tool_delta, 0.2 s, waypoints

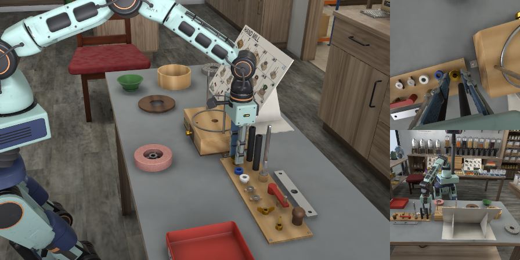R 139 676 1063, 0 100 0, -26 0 96, 33. Base. Camera 1521, 1 49 87, 100 -2 0

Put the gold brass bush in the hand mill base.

R530516463500500500467
